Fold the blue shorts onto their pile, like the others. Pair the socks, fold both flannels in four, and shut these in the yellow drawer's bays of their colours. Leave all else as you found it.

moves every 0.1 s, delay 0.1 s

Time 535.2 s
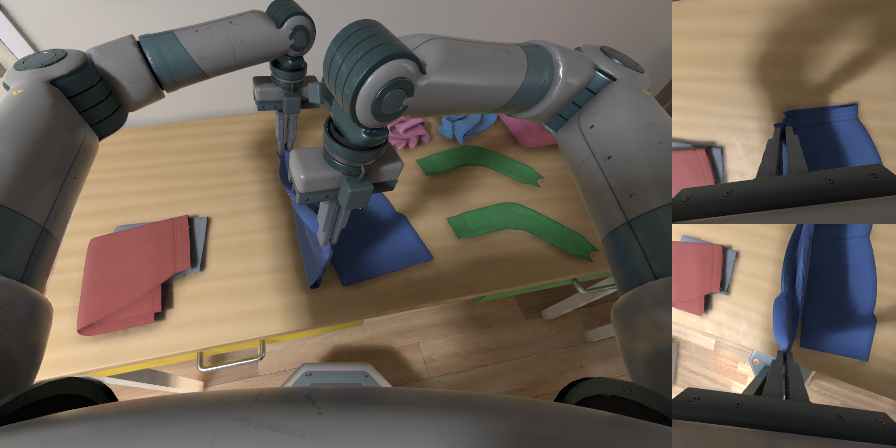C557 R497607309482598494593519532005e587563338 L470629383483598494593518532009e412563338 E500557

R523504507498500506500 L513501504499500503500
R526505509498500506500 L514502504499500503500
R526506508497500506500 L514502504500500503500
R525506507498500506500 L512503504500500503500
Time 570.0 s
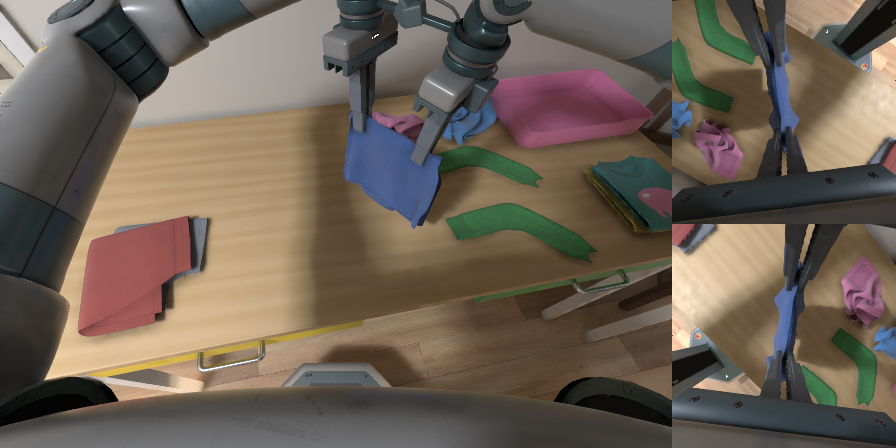C557 R537597344492599507569500572008e623550321 L514597366507599492431499428008e433550342 E500557

R501498495500517499500 L515499508501517500500
R500498495499517500500 L515499507501517500500
R500499496500517500500 L515499507501517499500
R500499496500517500500 L516499506501517499500
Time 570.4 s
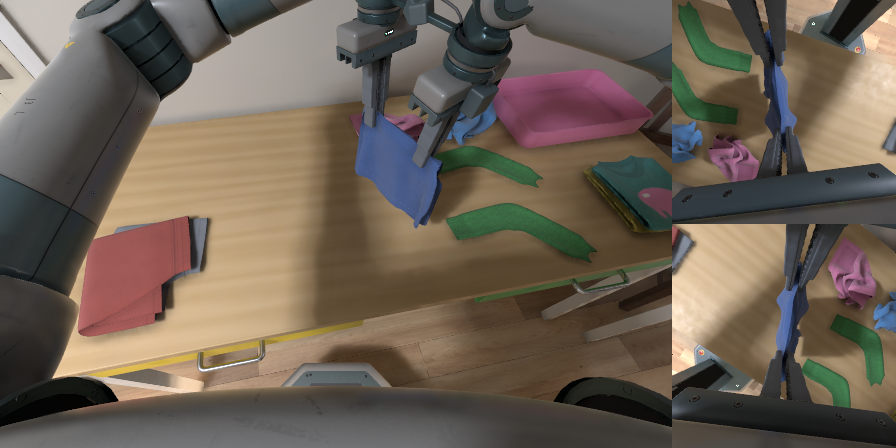C557 R538597343494599509583500556008e622549322 L520597369505599491417499444008e441549342 E500557

R500499496500517500500 L516499506501517500500
R499499497500516500500 L515498505501516500500
R499499497500514500500e498496501 L513498504501514500500
R499499498500511500500 L510498503501511499500e516495499
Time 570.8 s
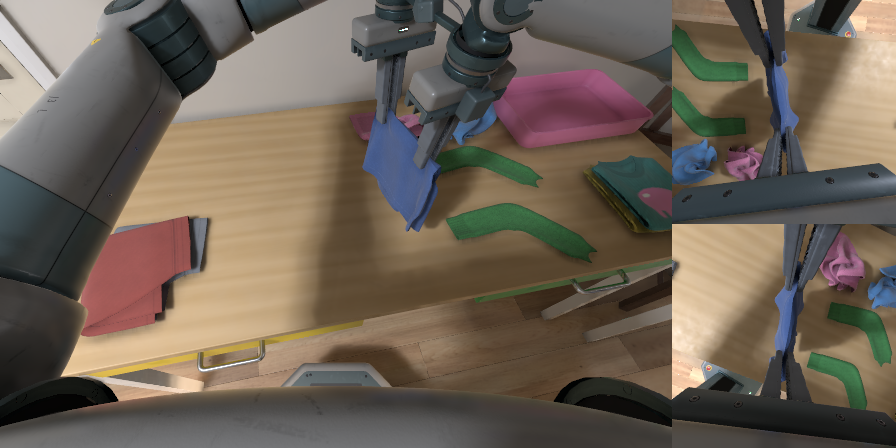C557 R538597342496599510593500536008e622548322 L526597372504599490407500464008e449548342 E500557

R499499498500508500500 L506499502501508500500
L503498501
hold
hold
